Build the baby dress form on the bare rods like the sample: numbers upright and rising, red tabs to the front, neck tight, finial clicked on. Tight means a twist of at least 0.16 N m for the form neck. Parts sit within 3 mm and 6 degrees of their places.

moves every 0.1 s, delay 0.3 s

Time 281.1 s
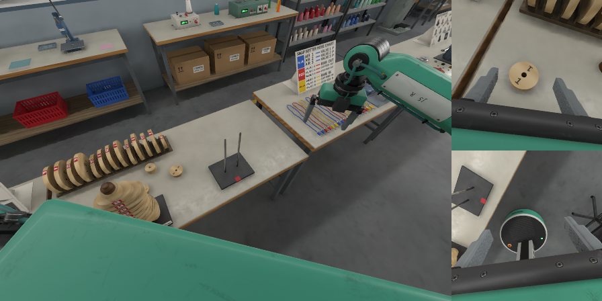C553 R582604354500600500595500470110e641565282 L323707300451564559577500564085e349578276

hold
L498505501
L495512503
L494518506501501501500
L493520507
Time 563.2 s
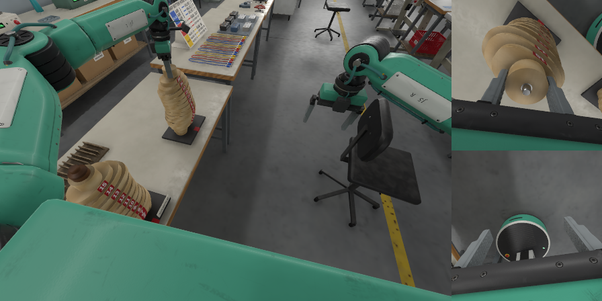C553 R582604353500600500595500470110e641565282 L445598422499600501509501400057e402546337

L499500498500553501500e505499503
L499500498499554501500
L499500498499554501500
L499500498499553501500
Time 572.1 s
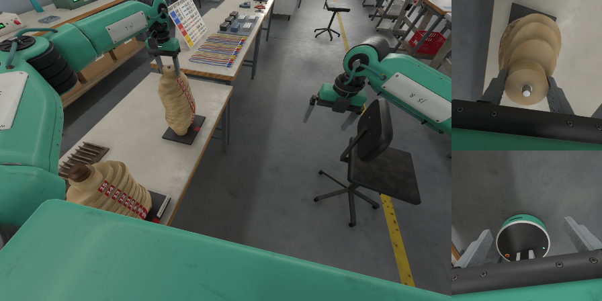C553 R582604353500600500595500470110e641565282 L445599422501600501402500519057e402548338

hold
hold
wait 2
L500499499500488500500
L500499499500467500500e506497502
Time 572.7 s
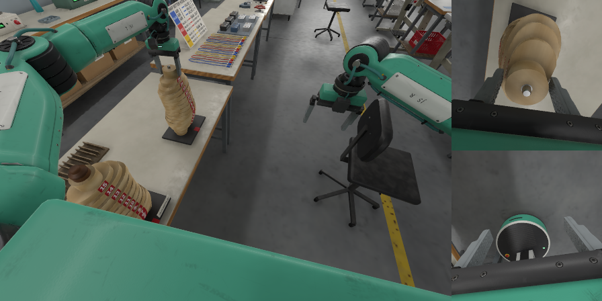C553 R582604353500600500595500470110e641565282 L445599422501600501402500519069e402548337

L500499499500452500500
L500498498501447500500
L500498498501447500500
L499498498500446500500
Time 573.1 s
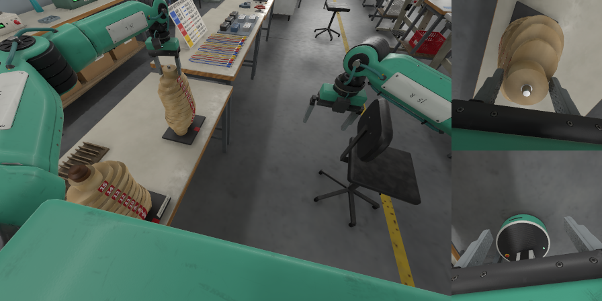C553 R582604353500600500595500470110e641565282 L445599422500600501400500498069e402547337

L500499499500446500500
L500499499501447500500
L500499499501446500500
L500499498501446500500
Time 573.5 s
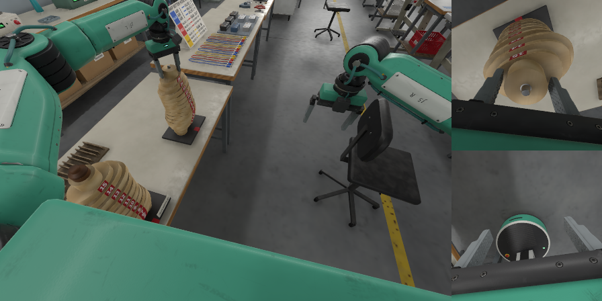C553 R582604353500600500595500470110e641565282 L445598422500600501431500428069e402546337

L500499498501447500500e506498503
L500499498501447500500
L500498499501446499500
L501499498501447499500
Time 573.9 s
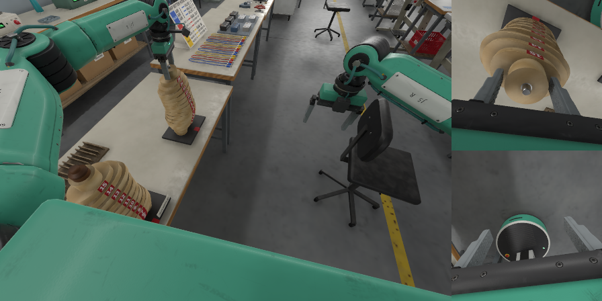C553 R582604353500600500595500470110e641565282 L445598422499600501502501400069e402546338

L500499498500447500500
L500499498500447500500
L500499499501446500500e506497502
L500499498501447500500
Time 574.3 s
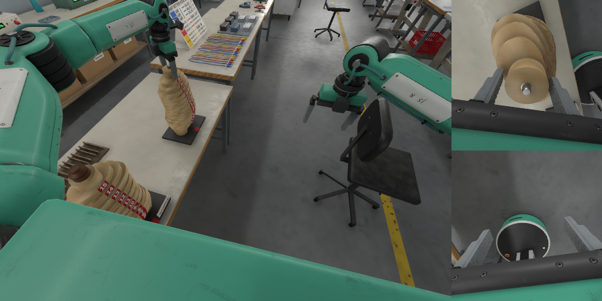C553 R582604353500600500595500470110e641565282 L445599422499600501572501431069e402546338

L501498498501447500500
L501498499501447500500
L500499499500446500500
L500499499500446500500
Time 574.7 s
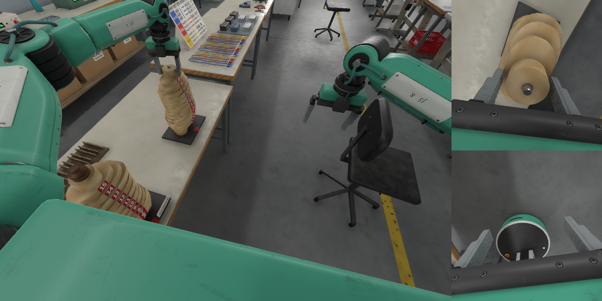C553 R582604353500600500595500470110e641565282 L445598422499600500600501503069e403544338

L500499498501446500500
L500498498501446500500
L500498498501447500500
L500499499501447500500e505496501
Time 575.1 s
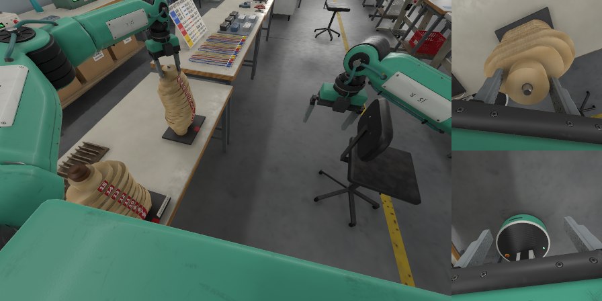C553 R582604353500600500595500470110e641565282 L445598422499600499569501572069e403544338

L500499499500458500500
L500499498500479499500
hold
L500499498500500500500
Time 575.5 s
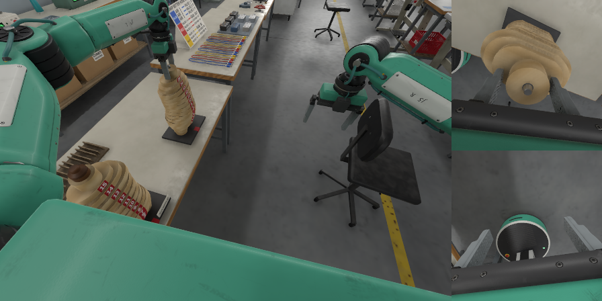C553 R582604353500600500595500470110e641565282 L445598422500600500497500600069e403543337

L500499499
hold
hold
L500498498500500500495
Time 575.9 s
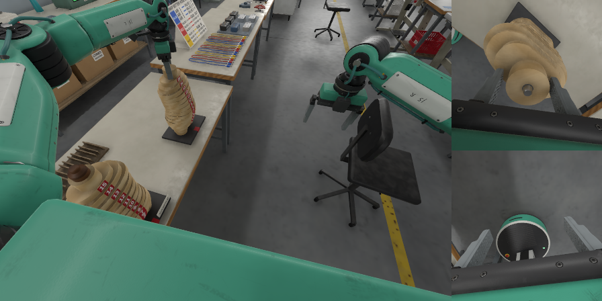C553 R582604353500600500595500470110e641565282 L445598422500600500479500598069e403542337

hold
L500499499500500500495
L500499499
L500499498500500500495
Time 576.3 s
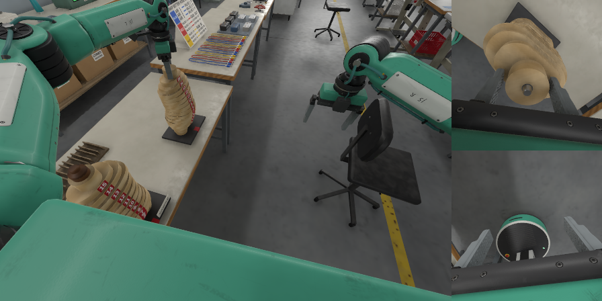C553 R582604353500600500595500470110e641565282 L445598422500600500479500598064e403542337

hold
hold
hold
L500499498500512500495
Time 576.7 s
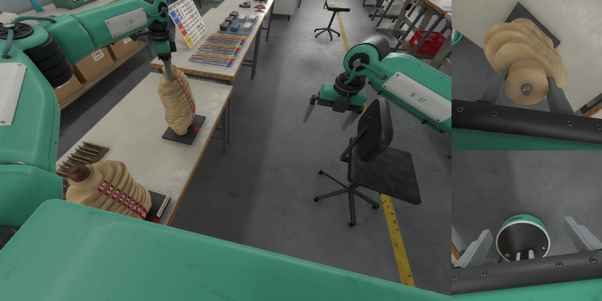C553 R582604353500600500595500470110e641565282 L445598422500600500479500598058e403542337

L500499498500533500500
L500499498500548500500
L500499498500553500500
L500499498500553500500
L500499498499554501500
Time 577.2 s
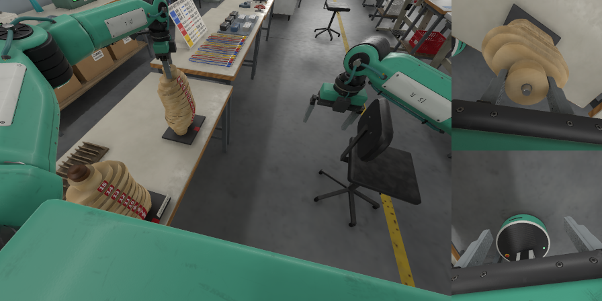C553 R582604353500600500595500470110e641565282 L445598422500600500500500600058e403543337

L500499498499554501500
L500499498499553500500
L499499498499553500500
L499499498499554500500
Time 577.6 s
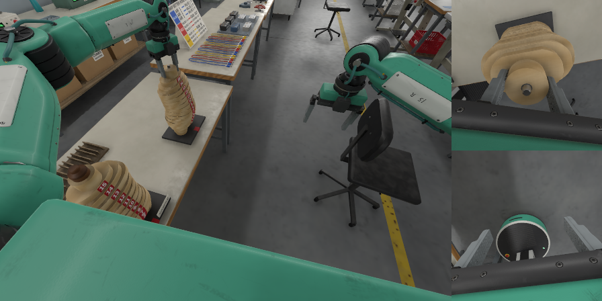C553 R582604353500600500595500470110e641565282 L445598422500600500571500571058e403544337

L499499498500554501500
L499499498500553501500
L499499498499553500500e505498501
L499499498499554500500
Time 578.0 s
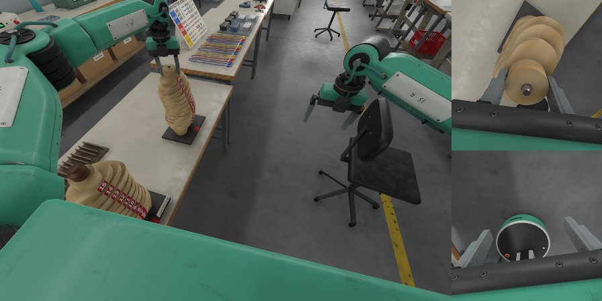C553 R582604353500600500595500470110e641565282 L445598422499600500600501500058e403545338

L499499498500554501500
L499499498500554501500
L499499498499553501500
L499499498499553500500
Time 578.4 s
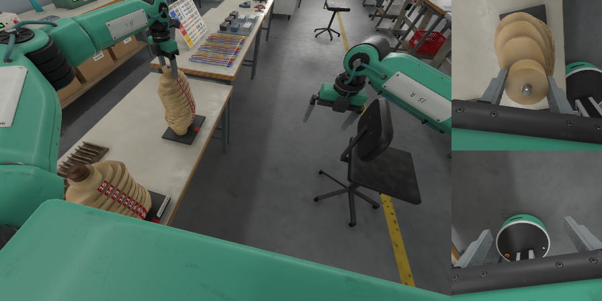C553 R582604353500600500595500470110e641565282 L445598422499600500571501430058e403544337

L500499498499553500500
L500499498500554500500
L500499498500553501500
L499499498499553501500
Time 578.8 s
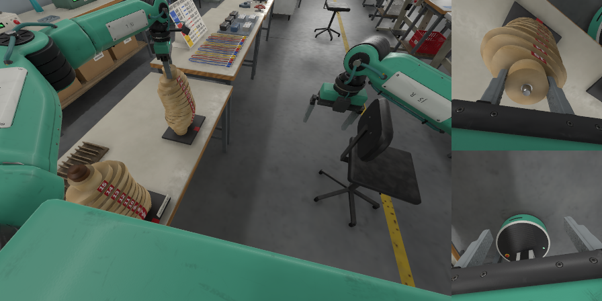C553 R582604353500600500595500470110e641565282 L445598422499600501501501400058e402545337

L499499498499553500500
L499499498499554500500
L500499498500553501500
L500499498499554501500
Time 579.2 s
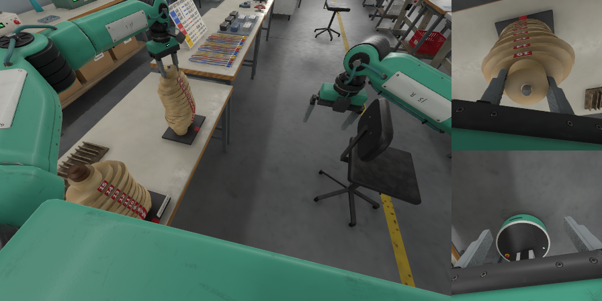C553 R582604353500600500595500470110e641565282 L445598422499600501430501428058e402546337

L500499498499542501500
L499499498500521500500
hold
hold
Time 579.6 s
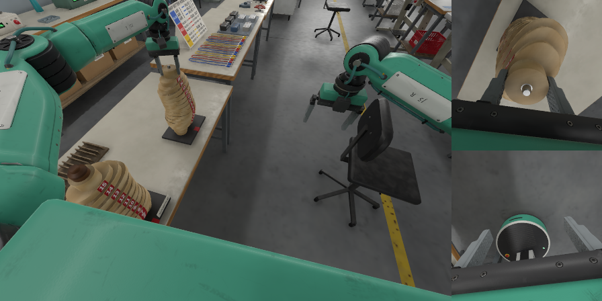C553 R582604353500600500595500470110e641565282 L445598422500600501400500499058e402547337

hold
L500499498500500501514
L500499498500500501511
hold
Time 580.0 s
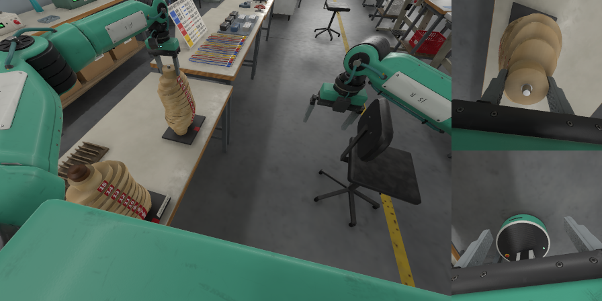C553 R582604353500600500595500470110e641565282 L445598422501600501402501517058e401548337

L500499499
L500499499500488500500e505497501
L500499499500467500500
L500498499500452500500
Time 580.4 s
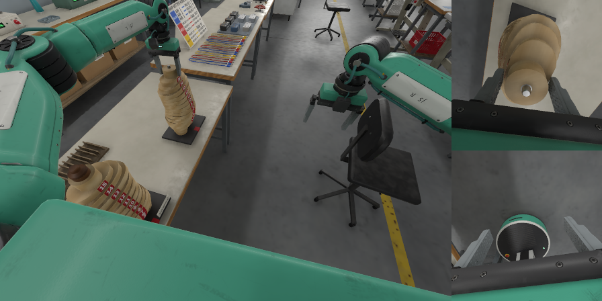C553 R582604353500600500595500470110e641565282 L445598422500600501402500517069e402547337

L500499498501448500500
L500499498501446500500
L500498499501446499500
L500498499501446499500
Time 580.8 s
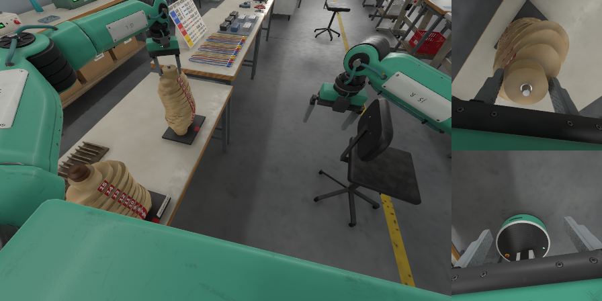C553 R582604353500600500595500470110e641565282 L445599422499600501405500468069e402546338

L500499498501447500500
L500499498500446500500
L500499498500447500500e506496501
L500499499501447500500
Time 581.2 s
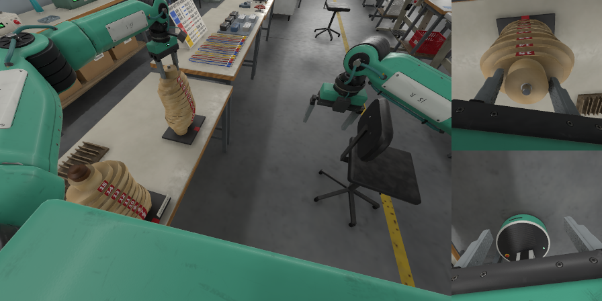C553 R582604353500600500595500470110e641565282 L445598422499600501456501410069e402546337

L501498499501447500500
L501499498501446500500
L500499498501446500500
L500499499501447500500
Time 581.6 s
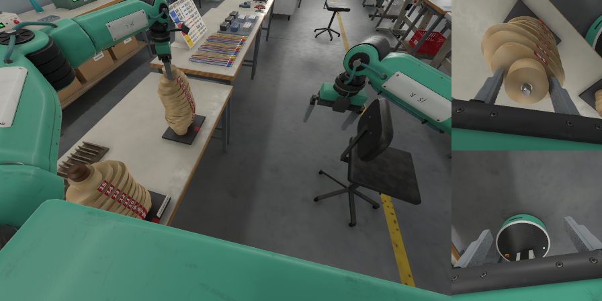C553 R582604353500600500595500470110e641565282 L445598422499600500532501405069e403545337

L500498499501446500500
L500499498501446500500
L500499498501447500500
L500499498501447499500
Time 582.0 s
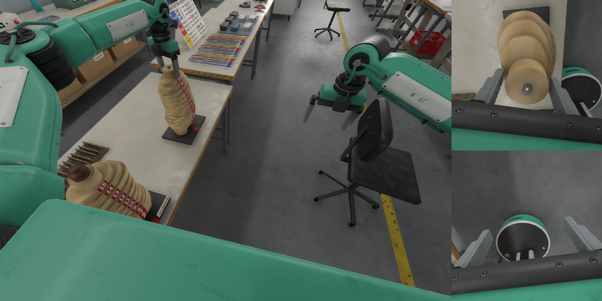C553 R582604353500600500595500470110e641565282 L445598422499600500590501455069e403545338

L500498499501447499500
L500499499500447500500
L500499499500446500500e508497504
L501499498500447500500
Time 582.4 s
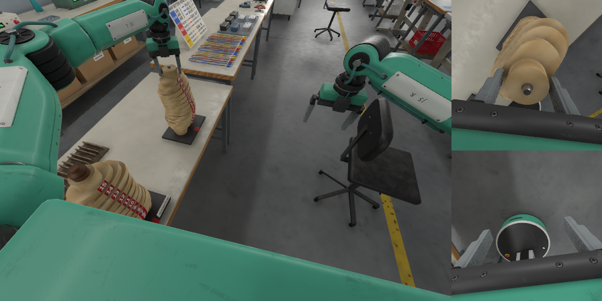C553 R582604353500600500595500470110e641565282 L445598422499600500595500532069e403545338

L500498498501446500500
L500499498501446500500
L500499498501447500500
L500499498500458500500
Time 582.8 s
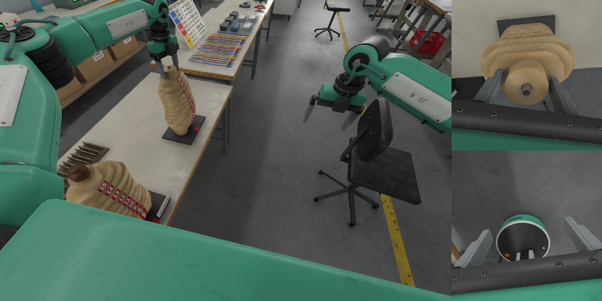C553 R582604353500600500595500470110e641565282 L445599422500600499545501590069e403544338

L500499499500478500500
hold
hold
L500499498
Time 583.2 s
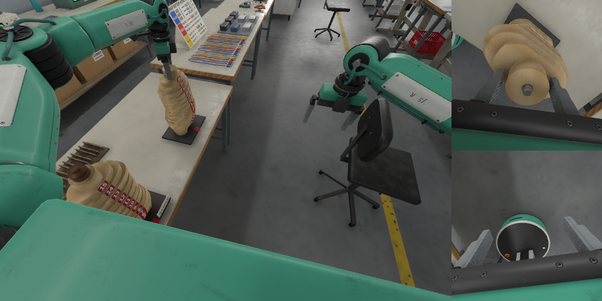C553 R582604353500600500595500470110e641565282 L445599422500600500480500598069e403543337

L500499498500501500495
hold
L500499498500500500495
hold
L500499499500500500495
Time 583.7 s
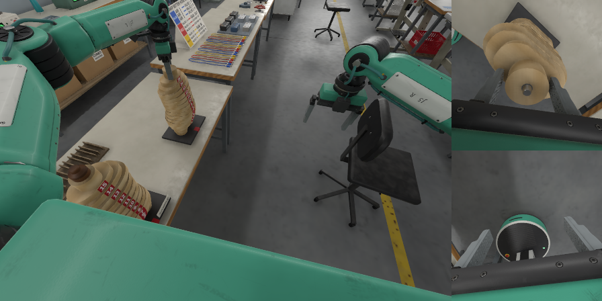C553 R582604353500600500595500470110e641565282 L445599422500600500479500598064e403543337

hold
L500499498500500500495
hold
L500499498500512500500
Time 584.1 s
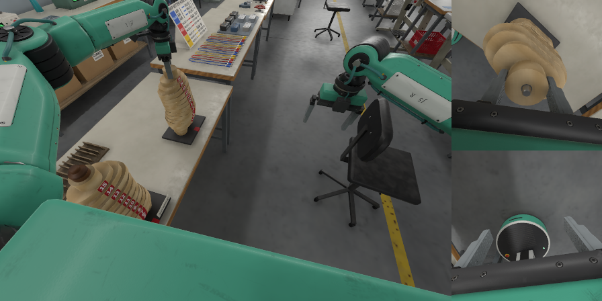C553 R582604353500600500595500470110e641565282 L445599422500600500479500598057e403543337

L500499498500532500500
L500499498500547500500
L500499498499553500500
L500499498499554500500
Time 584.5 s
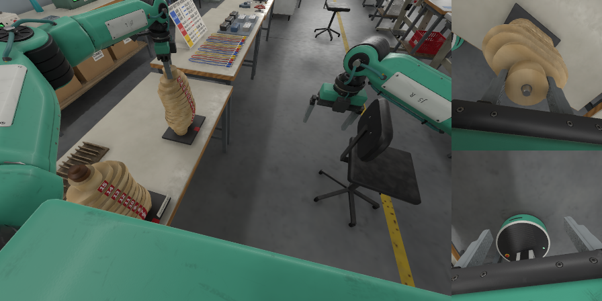C553 R582604353500600500595500470110e641565282 L445599422500600500491500600057e403544337

L500499498499553500500
L500499497499553500500e505500501
L500499497499554501500
L500499497499553501500
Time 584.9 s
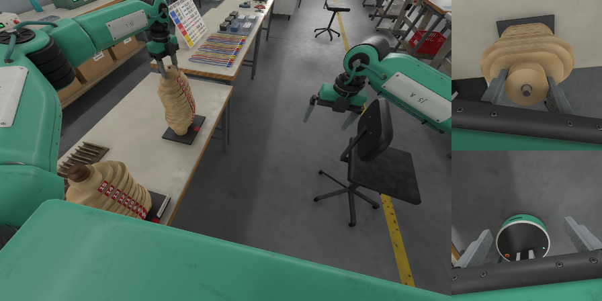C553 R582604353500600500595500470110e641565282 L445599422500600500562500578057e403545337

L499499497499553501500
L499499497499554500500
L499499498499553500500
L499499498500553501500
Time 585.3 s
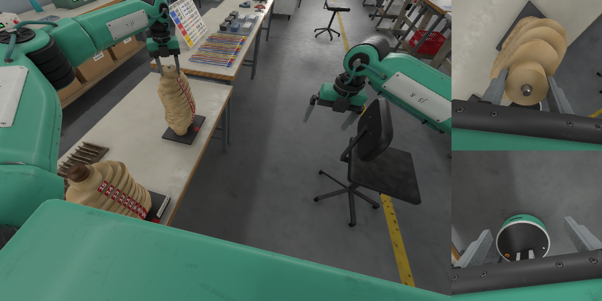C553 R582604353500600500595500470110e641565282 L445599422499600500599501512057e403544337

L499499498500553501500
L499499498500553500500
L499499498499553500500
L499499498499554501500
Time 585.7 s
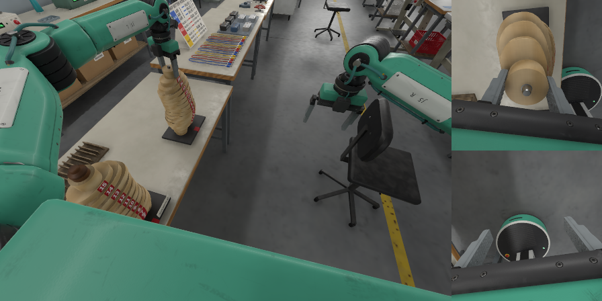C553 R582604353500600500595500470110e641565282 L445599422499600501578501438056e403545338

L499499498500554501500e504500502
L499499498500553500500
L499499498499553500500
L499499498499554501500
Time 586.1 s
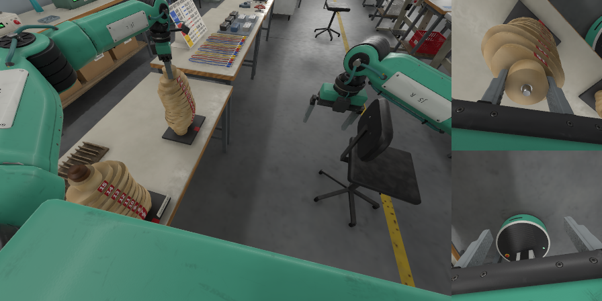C553 R582604353500600500595500470110e641565282 L445599422499600501512501401056e402546338

L500499498500553501500
L500499498499553500500
L500499498499554500505
L500499498499555500500
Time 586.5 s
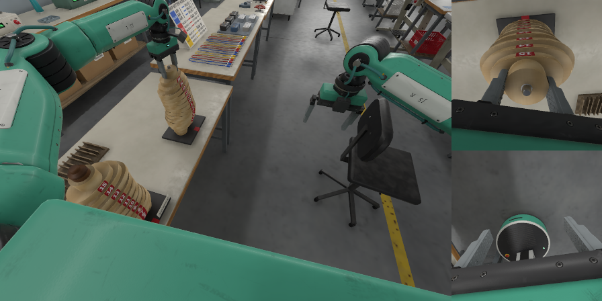C553 R582604353500600500595500470110e641565282 L445599422499600501439501421056e402546337

L500499498499555500505
L499500498500543500500
L499500498500522501505
hold
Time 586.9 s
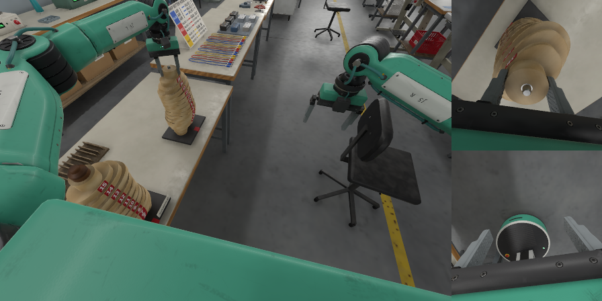C553 R582604353500600500595500470110e641565282 L445599422500600501401500486057e402547337

L500500499500502500505
hold
hold
hold
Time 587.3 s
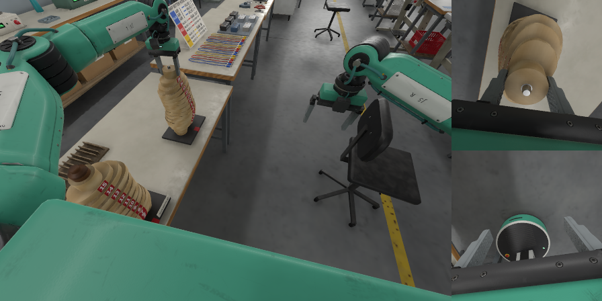C553 R582604354500600500595500470110e641565282 L445599422501600501401500514058e402548338

hold
L500500498500501501514
L500500498500501501511
hold
L500498499
L500493499
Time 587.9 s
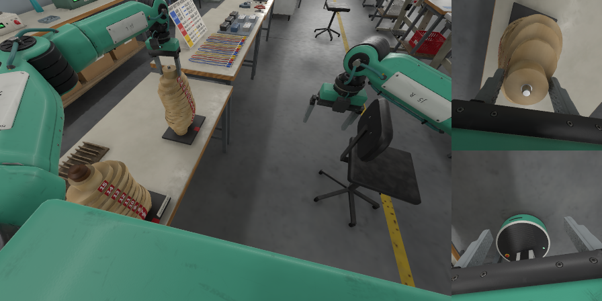C553 R582604354500600500595500470110e641565282 L445599422500600501401500515072e402548338

L500485499e506491501
L500478498
L500474498
L497478493500499500500
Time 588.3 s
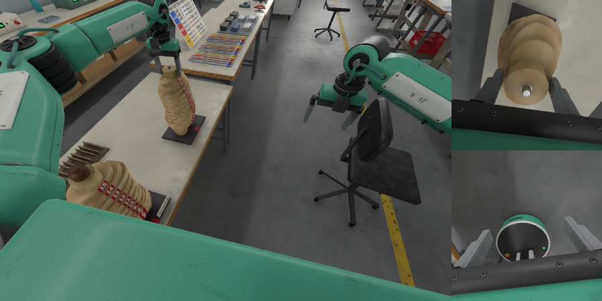C553 R582604353500600500595500470110e641565282 L445598422500600501401500515069e402548338

L493484487500497500500
L486492477500496500500
L479498468500494500500
L474504460500493500500
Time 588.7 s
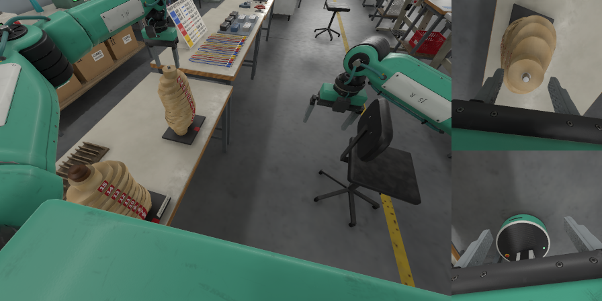C553 R582604353500600500595500470110e641565282 L444589421500600501401500515069e402543337

L472509455500492500500
L470513453500492501500
L470515454500493501500
L470517455499494500500
